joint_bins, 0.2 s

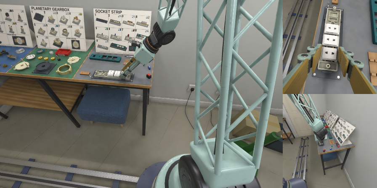R joints 11 30 129 -101 -38 -146, 688 85 48, 28 57 -78, 90 -44 0, 46. Torso joints 18. Base. Camera 53 186 591, 61 -20 -77, -32 -95 0

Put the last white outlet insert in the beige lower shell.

128 128 128 128 128 128 89 128 128 128 128
